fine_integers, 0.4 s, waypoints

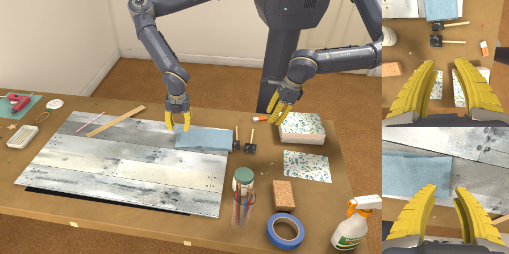R 386 -568 800, 0 0 -100, -25 -97 0, 42. L 486 -209 889, -7 -25 -97, -97 24 0, 42. Camera 1334 -637 1607, -76 10 -65, 14 99 -1
38626,-56795,79982,-31132,3884,-9,4165,48618,-20922,88884,18030,-22998,2368,4150

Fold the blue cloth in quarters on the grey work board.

38819,-56544,75782,-31130,3865,-10,4047,48618,-20943,88879,18028,-22997,2364,4032
